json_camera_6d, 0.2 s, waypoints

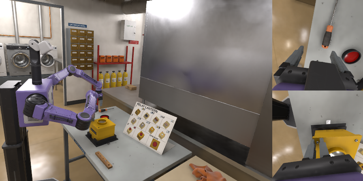R -363 240 1444, -8 96 27, 69 -14 71, 17. L -418 145 1964, -8 96 28, 68 26 -69, 94. Base. Camera 809, 8 -96 -28
{"right": {"position": [-0.363, 0.240, 1.444], "rotation": [-0.723, -0.244, 0.646, 0.686, -0.145, 0.713], "gripper": 0.017}, "left": {"position": [-0.418, 0.145, 1.964], "rotation": [0.731, -0.134, 0.669, 0.678, 0.257, -0.689], "gripper": 0.094}, "base": [0.000, 0.000, 0.000]}

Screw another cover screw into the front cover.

{"right": {"position": [-0.363, 0.241, 1.444], "rotation": [-0.711, -0.246, 0.659, 0.698, -0.140, 0.702], "gripper": 0.000}, "left": {"position": [-0.418, 0.145, 1.963], "rotation": [0.731, -0.134, 0.669, 0.678, 0.257, -0.689], "gripper": 0.094}, "base": [0.000, 0.000, 0.000]}
